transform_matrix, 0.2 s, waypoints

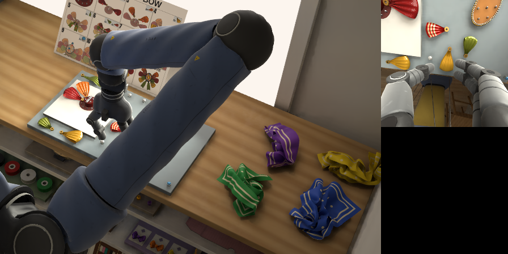R 563 -71 72, 0 1 -100, 7 -100 -1, 45, tips 0 -35 176, 15 33 178, -15 33 178. Camera -436 -730 1416, 63 27 -73, 47 -88 8
matrix: 0.998 0.071 0.001 0.563 0.071 -0.997 0.010 -0.071 0.002 -0.010 -1.000 0.072; gripper: 0.045; thumb: 0.000 -0.035 0.176; index: 0.015 0.033 0.178; middle: -0.015 0.033 0.178

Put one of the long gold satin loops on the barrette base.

matrix: 0.993 0.114 0.002 0.559 0.114 -0.993 0.003 -0.077 0.003 -0.002 -1.000 0.068; gripper: 0.046; index: 0.015 0.034 0.178; middle: -0.015 0.034 0.178
